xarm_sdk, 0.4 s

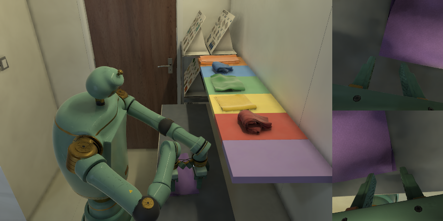R 396 -96 912, 1 4 -100, 21 -98 -4, 44. L 515 -72 914, -3 3 -100, -21 98 4, 44. Base. Camera 481 -915 1767, -11 87 -49, 99 10 -3
right.set_servo_cartesian([396.2, -96.4, 912.2, -177.9, -1.1, 11.8])
right.set_gripper_position(340)
left.set_servo_cartesian([514.5, -71.9, 914.1, 177.8, -1.1, -167.5])
left.set_gripper_position(339)
base.move(0.0, 0.0, 0.0)

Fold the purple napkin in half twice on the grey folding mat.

right.set_servo_cartesian([394.8, -99.3, 888.5, -177.9, -1.1, 11.8])
left.set_servo_cartesian([512.5, -73.8, 889.5, 177.8, -1.1, -167.5])
base.move(-0.2, -0.1, 0.0)
